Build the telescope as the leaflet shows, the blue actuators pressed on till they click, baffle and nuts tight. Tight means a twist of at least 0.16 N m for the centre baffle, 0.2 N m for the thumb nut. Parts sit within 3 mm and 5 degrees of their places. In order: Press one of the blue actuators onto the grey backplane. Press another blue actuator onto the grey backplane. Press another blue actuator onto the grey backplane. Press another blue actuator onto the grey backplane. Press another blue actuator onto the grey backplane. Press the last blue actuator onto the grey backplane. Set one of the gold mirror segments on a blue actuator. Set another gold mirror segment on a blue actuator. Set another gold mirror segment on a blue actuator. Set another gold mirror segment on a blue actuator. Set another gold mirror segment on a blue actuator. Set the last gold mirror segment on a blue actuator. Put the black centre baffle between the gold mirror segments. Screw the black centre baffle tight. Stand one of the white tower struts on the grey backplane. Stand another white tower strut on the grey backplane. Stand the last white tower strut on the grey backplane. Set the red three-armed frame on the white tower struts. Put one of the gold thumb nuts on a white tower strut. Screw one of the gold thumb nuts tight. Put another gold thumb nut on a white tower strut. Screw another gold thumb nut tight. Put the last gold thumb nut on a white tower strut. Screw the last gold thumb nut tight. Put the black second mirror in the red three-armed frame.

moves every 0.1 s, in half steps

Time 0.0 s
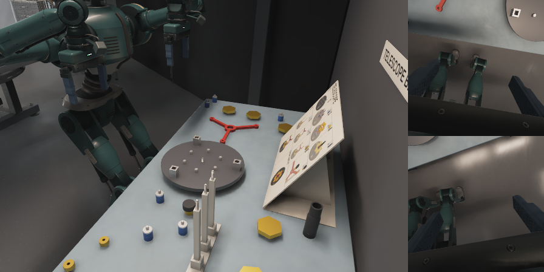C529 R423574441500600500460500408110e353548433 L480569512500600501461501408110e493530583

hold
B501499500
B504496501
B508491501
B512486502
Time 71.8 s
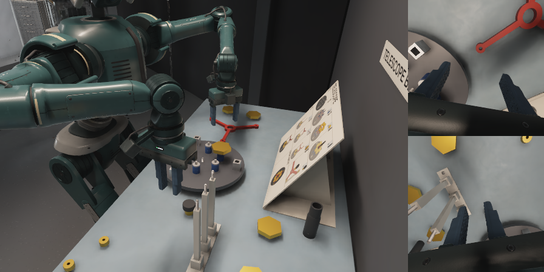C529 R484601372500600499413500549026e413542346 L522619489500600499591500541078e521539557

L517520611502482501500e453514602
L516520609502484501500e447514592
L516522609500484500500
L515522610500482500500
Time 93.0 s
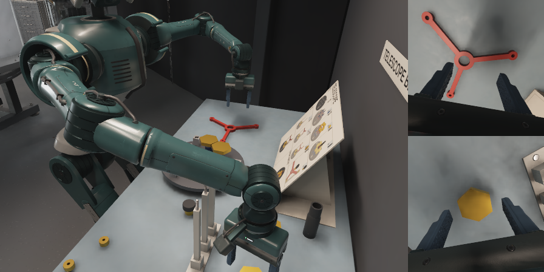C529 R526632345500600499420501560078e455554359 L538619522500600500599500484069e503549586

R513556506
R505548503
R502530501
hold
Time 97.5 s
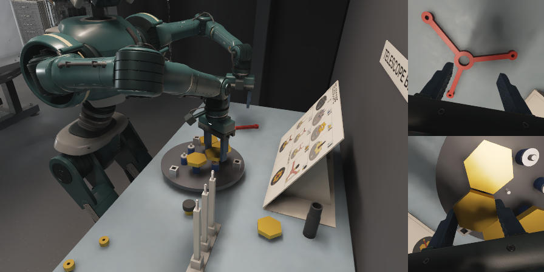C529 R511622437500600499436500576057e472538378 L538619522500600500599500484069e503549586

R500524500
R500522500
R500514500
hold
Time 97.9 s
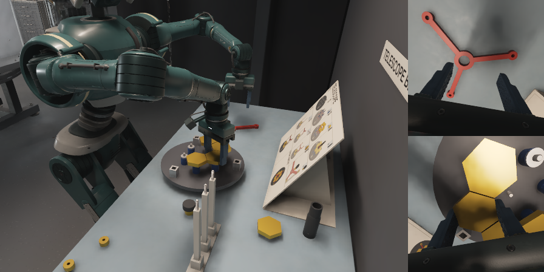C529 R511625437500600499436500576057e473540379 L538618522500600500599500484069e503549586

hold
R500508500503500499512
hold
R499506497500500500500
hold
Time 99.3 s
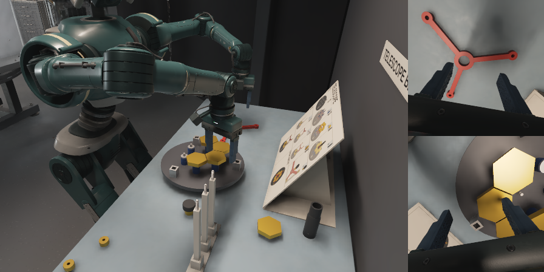C529 R516616427501600500426500567078e469537374 L538619522500600500599500484069e503549586

R548494401499466502500
R551514400499464502500
R554528402499464502500
R556538407499464502500
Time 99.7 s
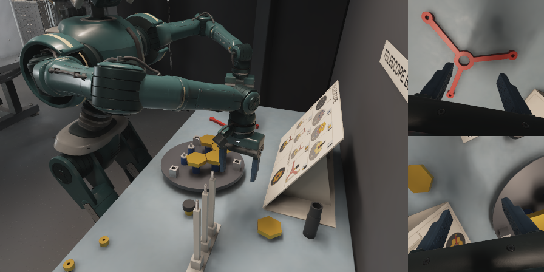C529 R527619407499600500412499547078e465542369 L538619522500600500599500484069e503549586

R560540409498464499500e511532505
R562540409498464499500
R560538413498466499500
R552534425500470500500
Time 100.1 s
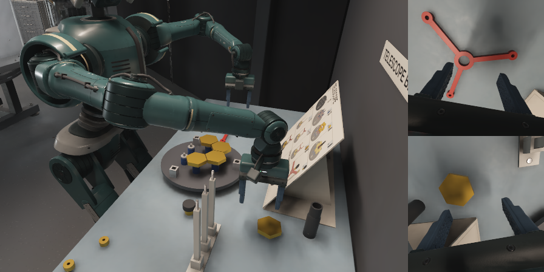C529 R539628388500600500403500524078e468550371 L538619522500600500599500484069e503549586

R543524440500476500500
R526512468498486499500
R510504492498494499500
hold
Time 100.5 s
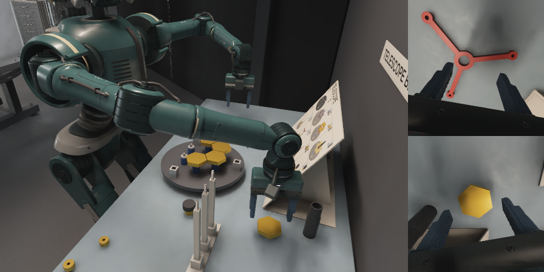C529 R544630382500600500401500515078e471554375 L538619522500600500599500484069e503549586

R500500500
R500504500
R504524502
R505546504
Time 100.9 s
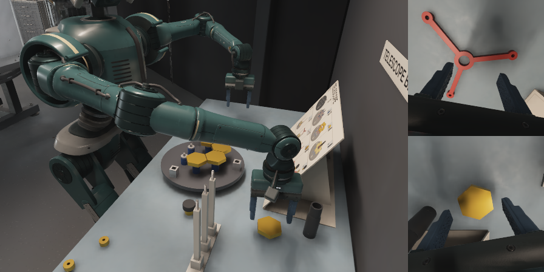C529 R544632382500600500401500515078e472555375 L538619522500600500599500484069e503549586

R503554503
R502548501
R500530500
R500510500
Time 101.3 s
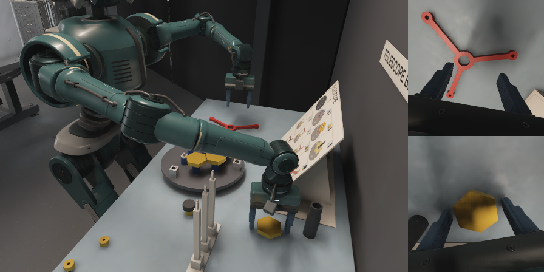C529 R544642383500600500401500515078e473561378 L538619522500600500599500484069e503549586

R500500500
R500500500500500500460
R500500500500500500460
R500500500500500500460
R500500500500500500460
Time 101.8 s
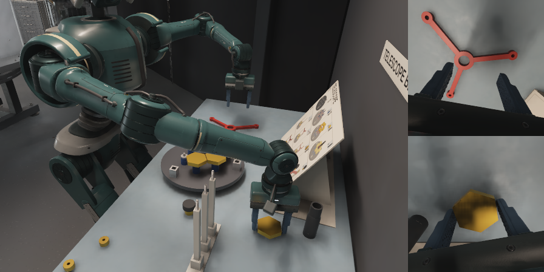C529 R544642383500600500401500515064e473561378 L538619522500600500599500484069e503549586

R500500500500500500460
R500500500500500500490
R500500500500500500490
R500500500500500500490
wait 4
R497472503
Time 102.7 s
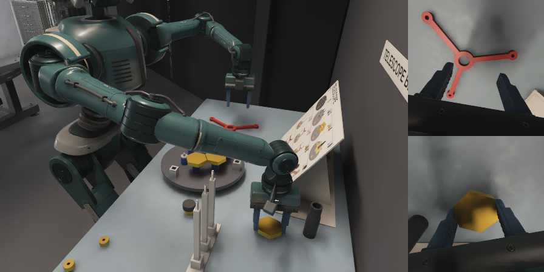C529 R544642383500600500401500515057e473561378 L538619522500600500599500484069e503549586

R489446510500496500500
R473428525500492500500
R456428543500490500500
R442434559500490500500
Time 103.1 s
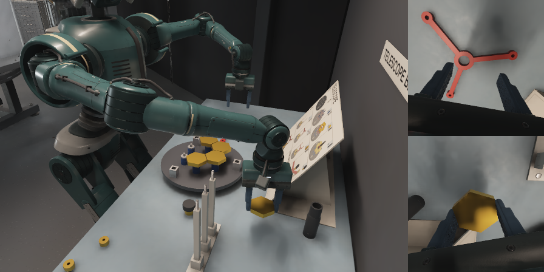C529 R538627389501600499400501509057e468552371 L538619522500600500599500484069e503549586

R433446568502490501500e466444469
R429458573502490501500e470456475
R428462575502490501500e475464482
R428466579501490503500
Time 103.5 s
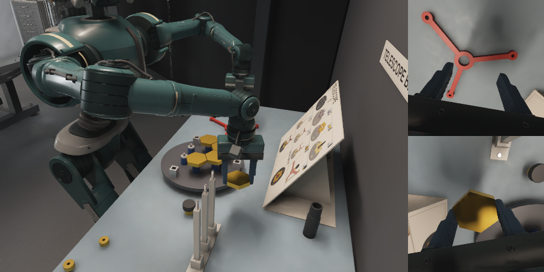C529 R523618404501600500400501502057e462542365 L538619522500600500599500484069e503548586

R429470582499490502500
R428476584500490500500
R430478585502488501500
R432482585502488501500
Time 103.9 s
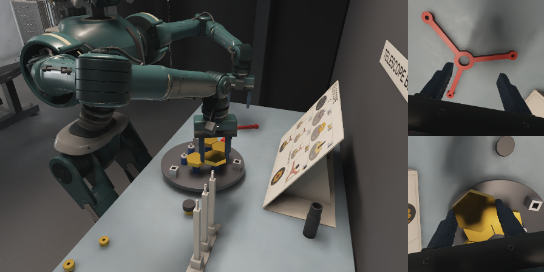C529 R508612421501600500400501494057e460537365 L538619522500600500599500484069e503548586

R431488587502490501500e518478524
R431498587500490500500
R432508585500490500500
R439526575502490501500
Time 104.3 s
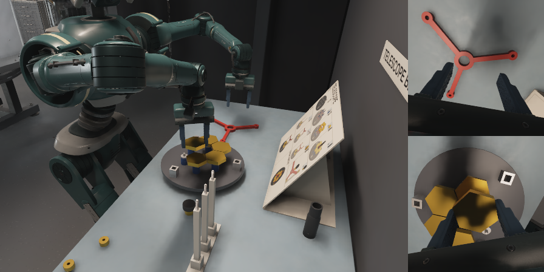C529 R493613439501600499401501487057e466534371 L538619522500600500599500484069e503548586

R447538563502490501500
R464536541
R479526521500496500500
R492512507
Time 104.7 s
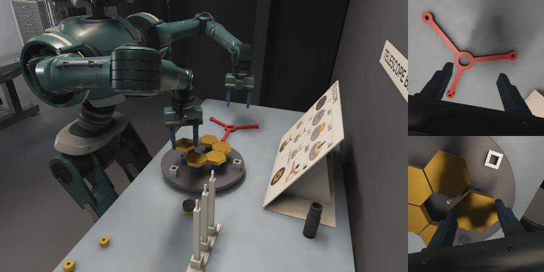C529 R486620446500600500402500482057e471537377 L538619522500600500599500484069e503548586

R497504501
R500500500
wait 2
R500502496
R499506493
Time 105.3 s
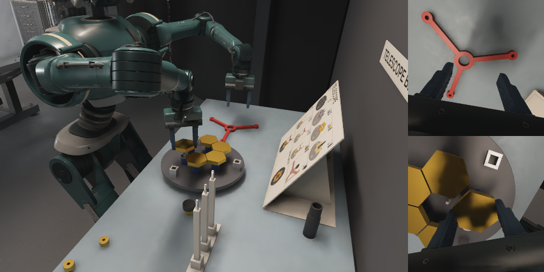C529 R486620446500600500402500482057e472537377 L538619522500600500599500484069e503548586

hold
hold
R500510500
R500520500
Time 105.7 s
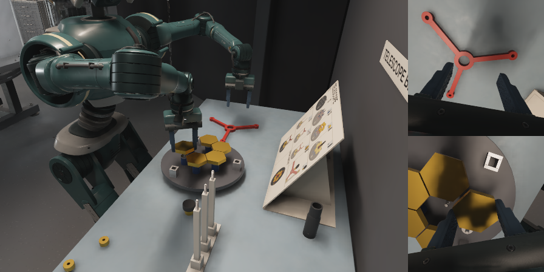C529 R486622446500600500402500482057e471538377 L538619522500600500599500484069e503548586

R500524500e506506507
R500520500e505506504
R500512500e503506503
R500506500
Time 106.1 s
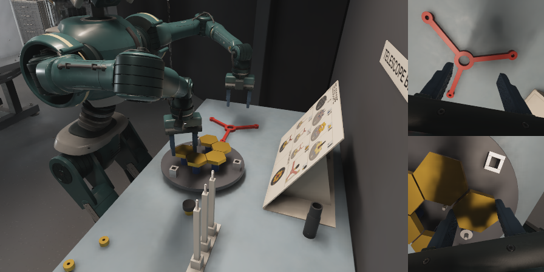C529 R486625446501600500402500482057e472540378 L538618522500600500599500484069e503549586

hold
hold
R500506500502500501512
hold
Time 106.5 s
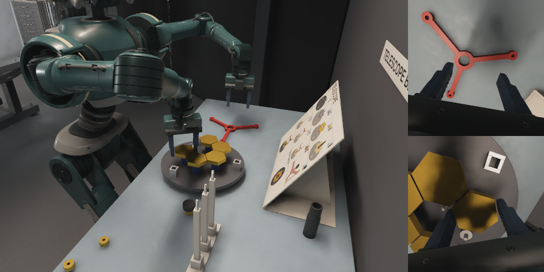C529 R486626446500600500402500482068e472540377 L538619522500600500599500484069e503549586

R501502498500500500500
hold
R500500500
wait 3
R500476496
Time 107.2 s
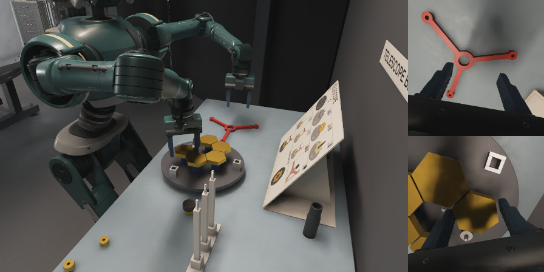C529 R486626446500600500402500482069e472540377 L538619522500600500599500484069e503549586

R497452488500500500509
R493446462
R485460432
R479474407
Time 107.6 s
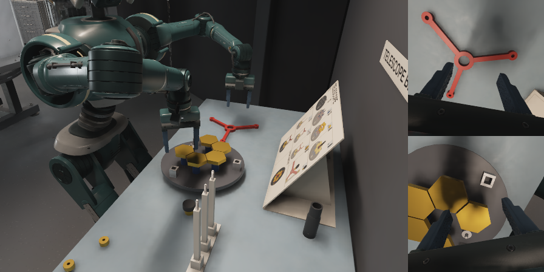C529 R484616435501600500402501482078e464535370 L538619522500600500599500484069e503549586

R473486395e402494417
R471496392e394502425
R469502391499502502500e388512433
R471508392e385520443
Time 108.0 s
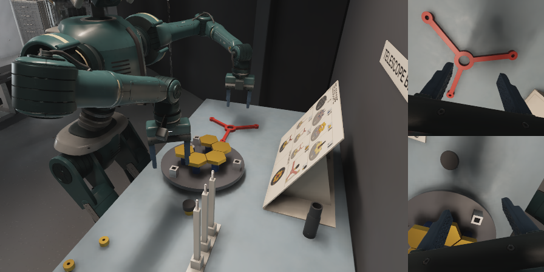C529 R478615413500600500401500483078e442536354 L538619522500600500599500484069e503549586

R470512389499500502500e379528451
R471516390e383530463
R473518391e386536474
R476520390e394546486
